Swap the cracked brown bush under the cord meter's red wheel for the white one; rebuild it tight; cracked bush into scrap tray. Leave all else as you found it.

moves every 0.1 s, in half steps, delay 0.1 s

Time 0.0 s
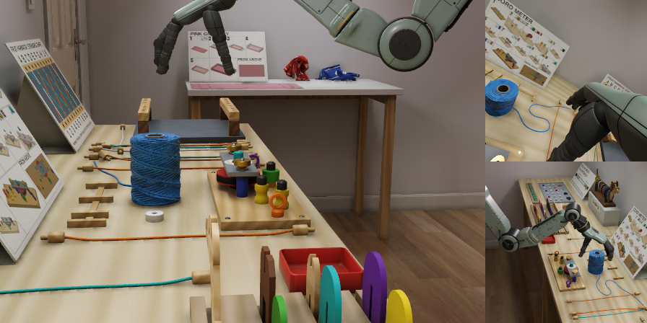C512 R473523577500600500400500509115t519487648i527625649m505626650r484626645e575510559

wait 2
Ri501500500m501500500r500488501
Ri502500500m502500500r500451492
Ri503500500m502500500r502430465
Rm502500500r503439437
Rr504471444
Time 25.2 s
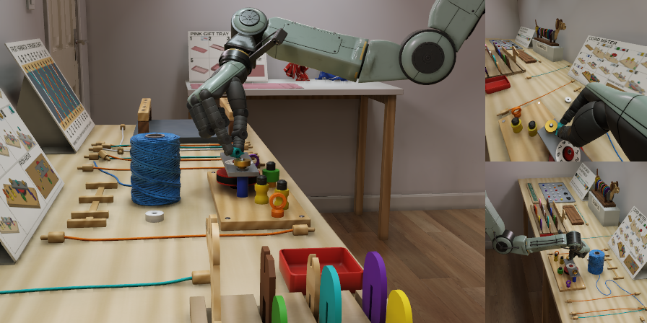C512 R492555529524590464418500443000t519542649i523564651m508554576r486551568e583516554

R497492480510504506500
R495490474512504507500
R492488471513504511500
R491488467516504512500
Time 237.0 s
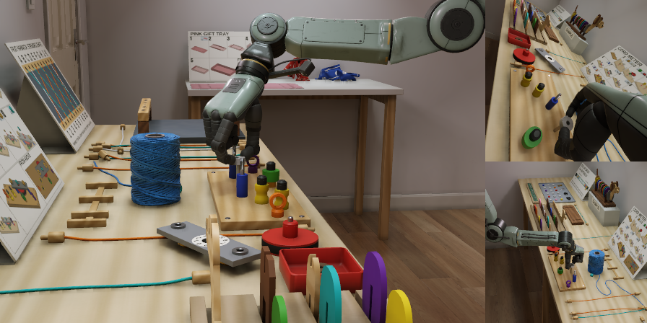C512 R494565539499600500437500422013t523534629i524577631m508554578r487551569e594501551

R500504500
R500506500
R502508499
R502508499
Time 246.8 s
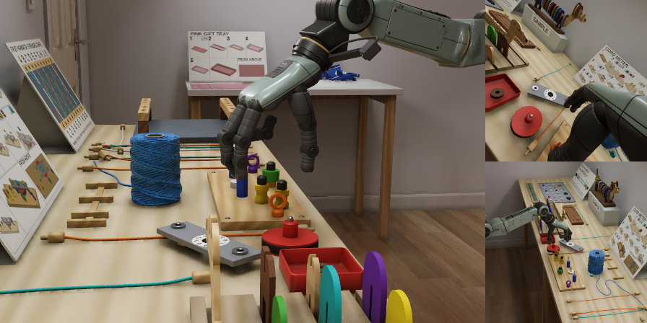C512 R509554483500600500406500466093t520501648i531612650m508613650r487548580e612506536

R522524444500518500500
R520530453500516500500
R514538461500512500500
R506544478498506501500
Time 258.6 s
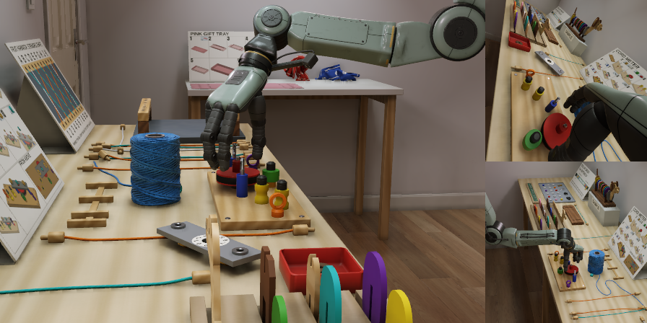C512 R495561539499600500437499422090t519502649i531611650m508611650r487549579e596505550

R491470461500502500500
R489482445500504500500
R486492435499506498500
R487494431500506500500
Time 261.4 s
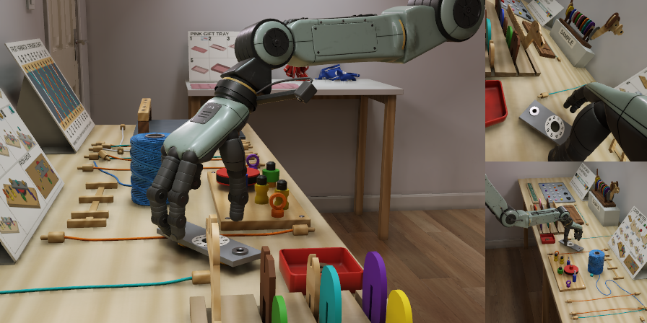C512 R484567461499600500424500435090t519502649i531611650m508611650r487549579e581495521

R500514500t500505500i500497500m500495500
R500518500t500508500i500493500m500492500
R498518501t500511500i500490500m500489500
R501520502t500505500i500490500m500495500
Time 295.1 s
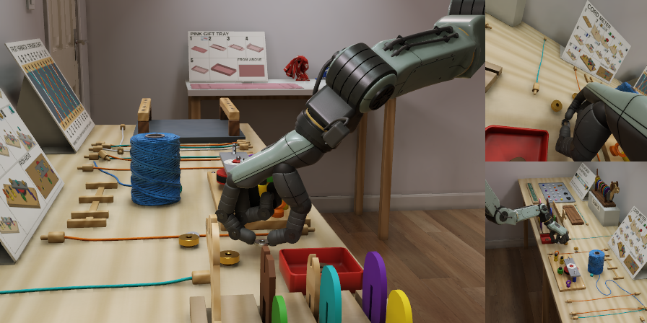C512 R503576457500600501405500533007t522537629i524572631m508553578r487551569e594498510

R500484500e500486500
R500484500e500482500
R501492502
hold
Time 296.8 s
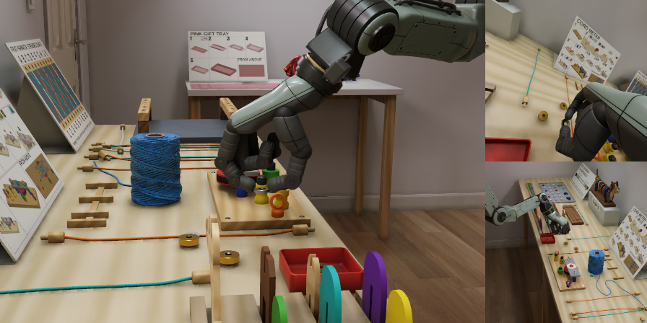C512 R503556460499600501405499532007t522537628i524572631m508553581r487550572e596498513

R493496556499488498500t500504499i501496498
R491498558500486500500m500500499r500500499
R492500560500486500500m500500498r500501498
R494500560500488500500
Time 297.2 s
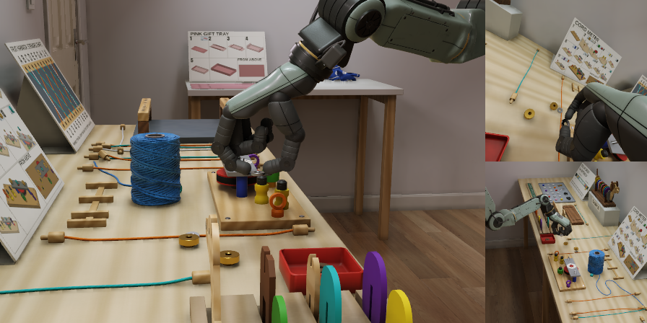C512 R502554470500600500403500524007t522537629i524572631m508553581r487550572e600501522

R492500560500488500500m500500498r500501498
R492498560500488500500
R494498562502488499500
R494500562501488502500
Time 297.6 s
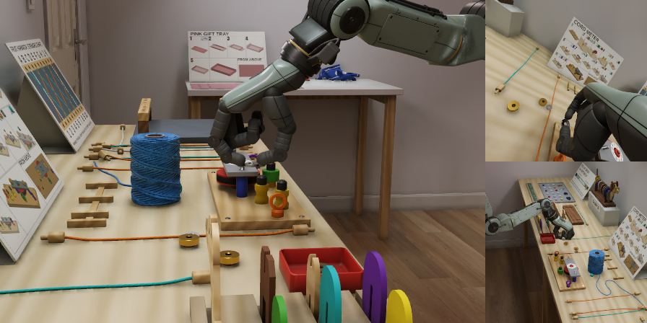C512 R500554485500600500401500513006t522537629i524572631m508553579r487551570e604504529

R496500561501488502500
R496498559500488500500
R496498559500488500500
R494500562500488500500
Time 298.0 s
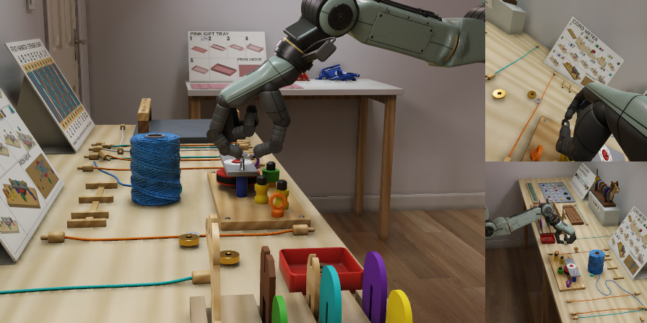C512 R498554499500600500400500503006t522537629i524572631m508553578r487551569e608505535

R493498564500488500500
R494496562502488499500
R496500553502490499500
R496506547500492500500
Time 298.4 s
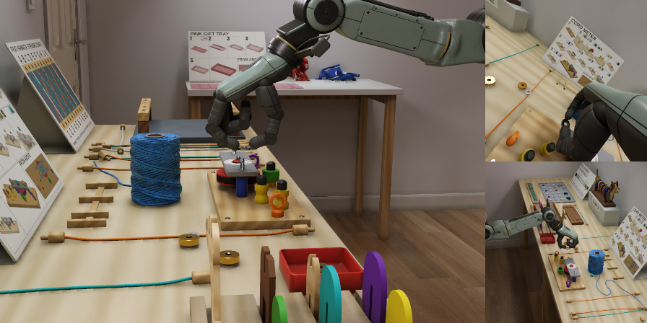C512 R497553513500600501400500494006t522537629i524572631m508553578r487551569e610506540

R496512537
R498516530500498500500
R498516523
R499512517t501503499i500497499
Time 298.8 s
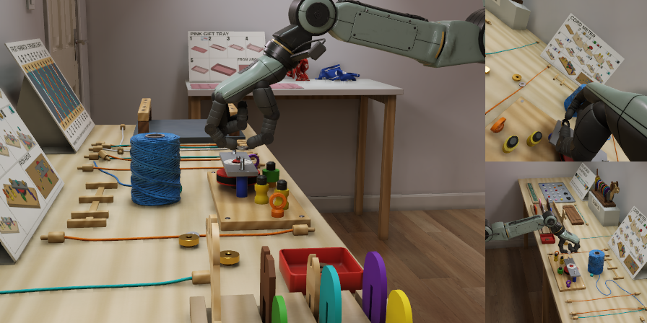C512 R496555521500600500401500490006t522537629i524572631m508553578r487551569e611506542

R500506508m500500502r500499502
hold
R500500500m500500503r500499503
hold
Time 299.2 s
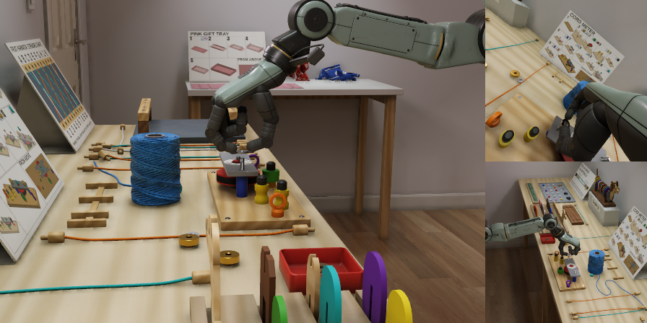C512 R496557524500600500401500489006t522537629i524572631m508553579r487550570e611506542

hold
R500502500
R500504500
R500506500
R500508500
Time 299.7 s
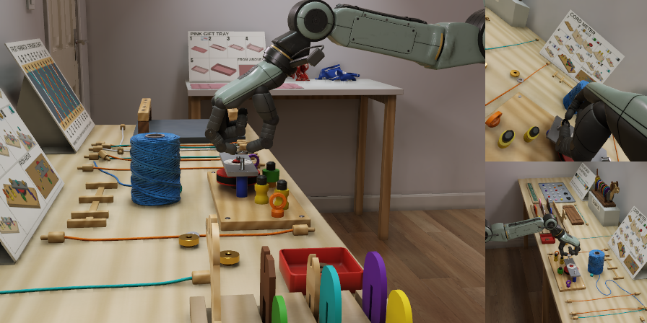C512 R496558524500600500401500489006t523537629i524572631m508553581r487550572e611506542

R500510500
R498510501
R500508500
R500508500
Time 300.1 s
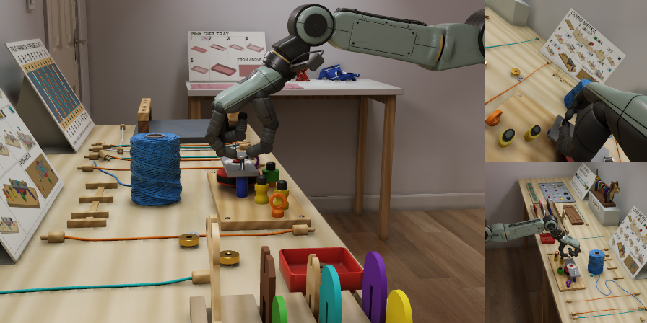C512 R496560524500600500401500489007t523537629i524571631m508553581r487550573e611506542

R500510500
R499504502
hold
R500500500
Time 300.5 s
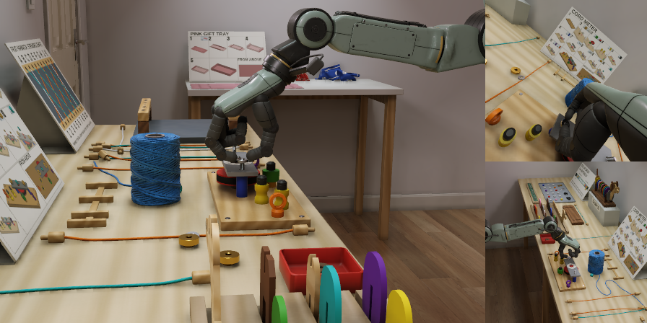C512 R496561524500600500401500489007t523537629i524571631m508553581r487550573e611506542

hold
hold
R500502500
R500506500
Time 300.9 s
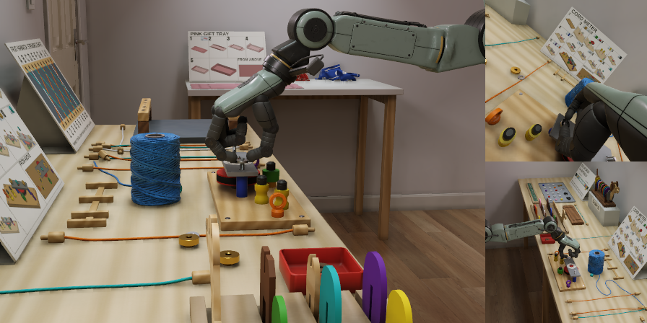C512 R496561524500600500401500489006t523537629i524571631m508553581r487550573e611506542

R500508500
R500508500
R500510500
R502510499
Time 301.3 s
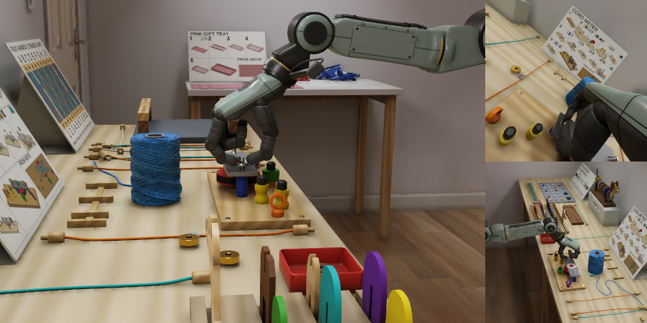C512 R496563524500600500401500489006t523537629i524571631m508553581r487550573e611506542

R502506499
R500504500
hold
hold
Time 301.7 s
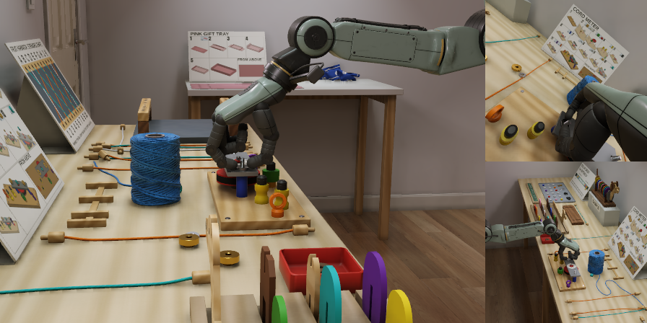C512 R496565524500600500401500489006t523537629i524571631m508553581r487550573e611506542

hold
Rt500502499i500499499
Rt501500500i500499500
Rt500499500i500501500
hold
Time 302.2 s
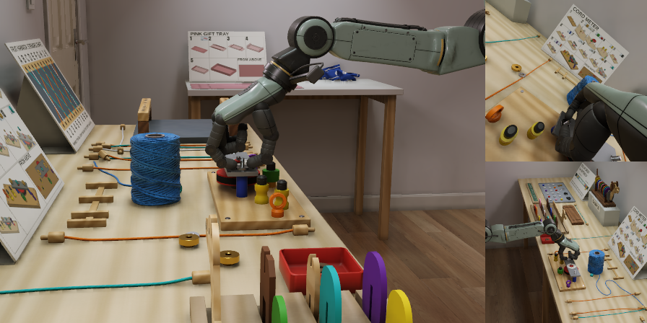C512 R496565524500600500401500489007t523537629i524572631m508553581r487550573e611506542

Rt500498500i500502500
Rt499496500i499506500m500500503r500499503
Rt499494500i499508500m500499506r500499505
Rt499496500m500499506r500499505
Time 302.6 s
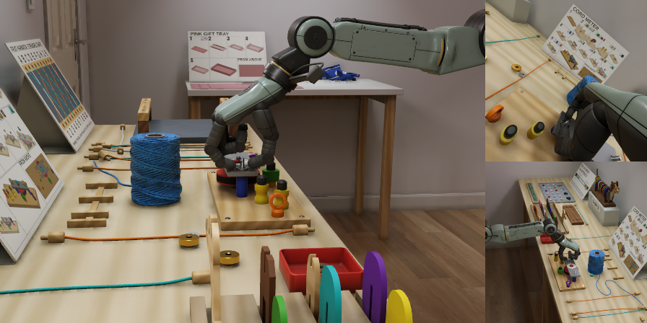C512 R496565524500600500401500489011t523534629i524576631m508553583r487549574e611506542

Rt500499500m500500505r500500504
hold
hold
Rr500500501
hold
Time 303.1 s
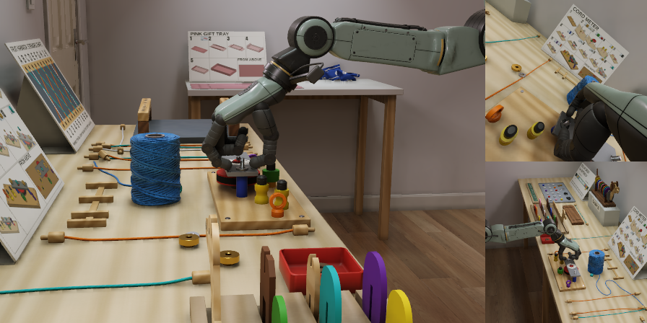C512 R496565524500600500401500489016t522532629i523580631m508553589r487549579e611506542

hold
R500490500t500498500i500502500
R500480500
R498472501
R499468498
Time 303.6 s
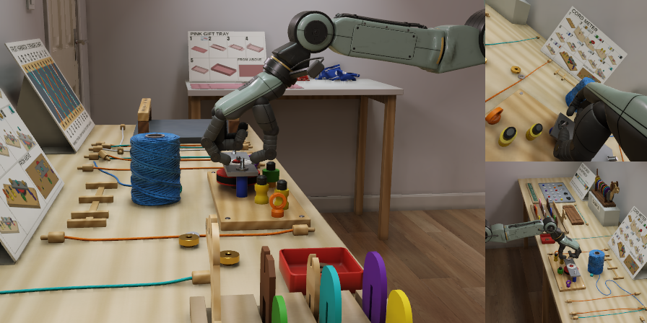C512 R496562524500600500401500489018t522530629i523582631m508553589r487549580e611506542

R495468491i500501499
R493474481
R486482464500498500500
R480494450
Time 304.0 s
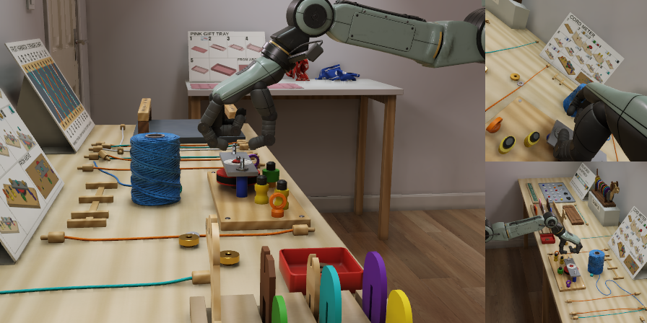C512 R495555521499600500401499489019t522530629i523583630m508553589r487549580e610506542

R476500442
R475502440500498500500
R477504440
R478504442
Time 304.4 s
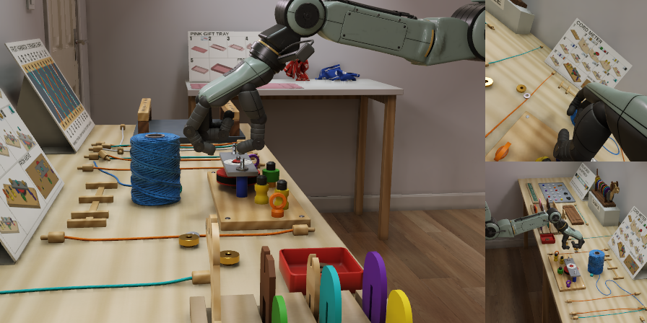C512 R490555508500600501401500488019t522530629i523583630m508553589r487549580e603504538

R477502440
R475500440500498500500
R476502442
R479506446498498501500
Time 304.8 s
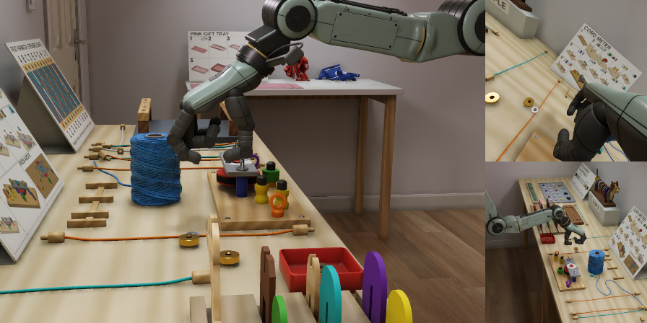C512 R484556495500600501401500487019t522530629i523583630m508553589r487549580e595502533

R482522451
R484536459
R485544461
R483544463
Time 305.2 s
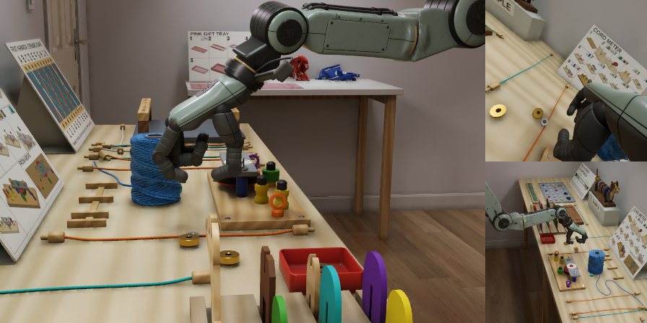C512 R481561485500600500401500486019t522530629i523583630m508553589r487549580e589498527

R488542470
R490540480
R495538489
R498536494
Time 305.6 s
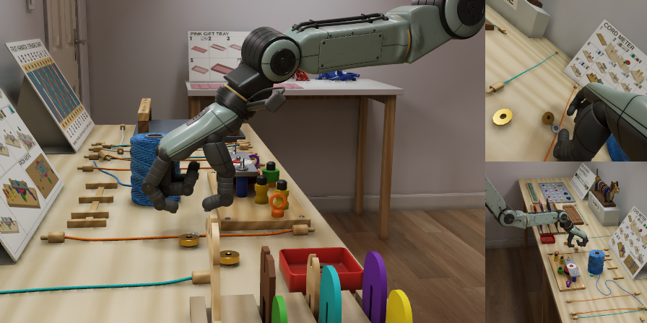C512 R477571478500600500401500486019t522530629i523583630m508553589r487549580e583494523

R502532499
R502522499
R502510499
hold
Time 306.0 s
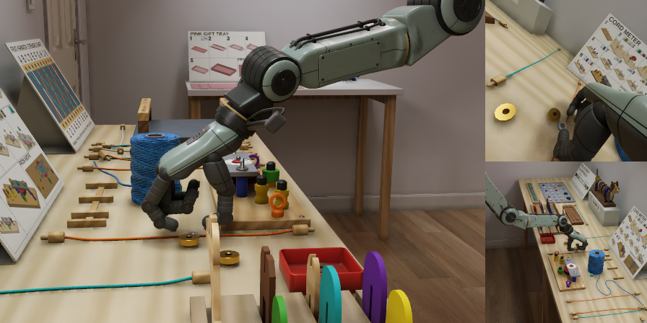C512 R478578477500600500401500486019t522530629i523583630m508553589r487549580e581493521

R500500500
hold
hold
R500504500
R500506500
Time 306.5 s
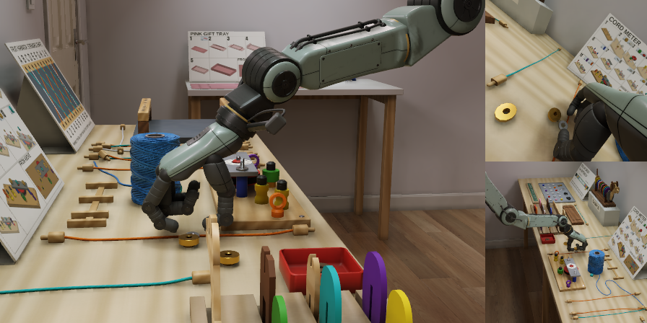C512 R478578477500600500401500486019t522530629i523583630m508553589r487549580e581493521

R501508502
R502510501
R502510501
R500508500
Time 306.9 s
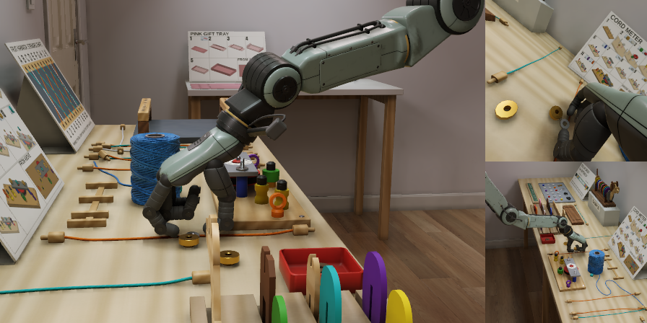C512 R478580478500600500401500486019t522530629i523583630m508553589r487549580e580493521

hold
R500502500
hold
R502500499
Rt500502500i500499500
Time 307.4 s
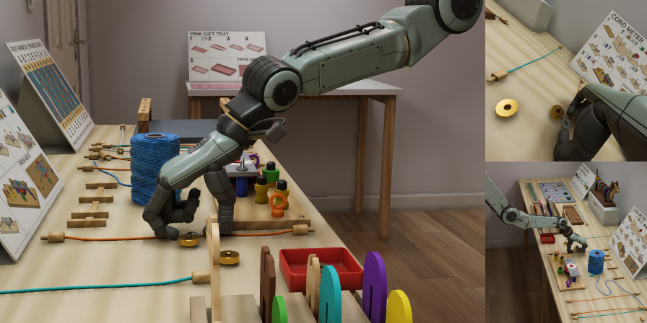C512 R478581478500600500401500486019t522530629i523583630m508553589r487549580e580492521

Rt500505500i500495501
hold
Ri501495500
Ri501494500
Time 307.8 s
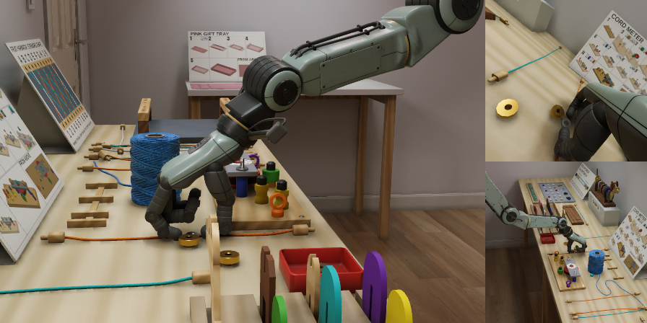C512 R478581477500600500401500486013t522534629i523579631m508553589r487549580e580492521

Rt500501500i501494500
Rt499502500i500495500
Rt500503500i501494500
Rt500501500i500497500
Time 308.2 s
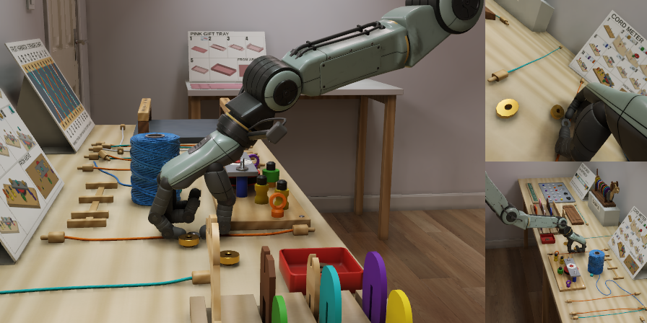C512 R478581477500600500401500486008t522536629i524573631m508553589r487549580e580492521

Rt500500499i500498499r500500499
Rt500503498i500497498m500500496r500500496
hold
Rt501504499i501497499m500500496r500500496
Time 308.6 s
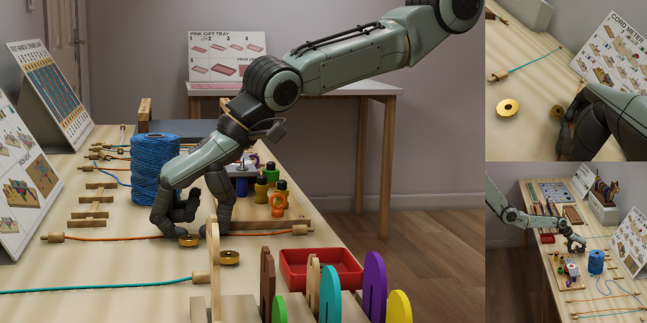C512 R478581477500600500401500486006t522536629i524570630m508553587r487549577e580492521

Ri501496499m500500496r500500497
Rm500500496r500500497
Rt500505498m500500496r500500497
R500494500m500500496r500501497
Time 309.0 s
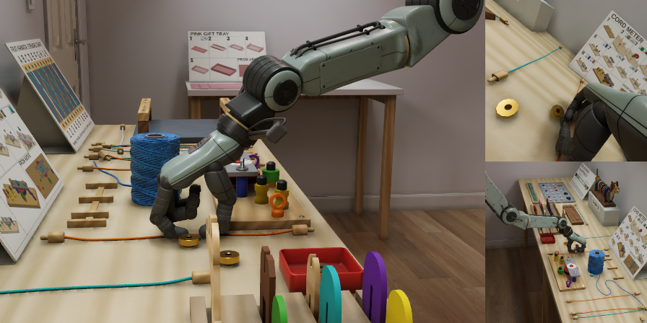C512 R478581477500600500401500486006t522536629i525570631m508553582r487549573e580492521

R500488500
R500484500
R500484500m500501499r500501498
R499484498
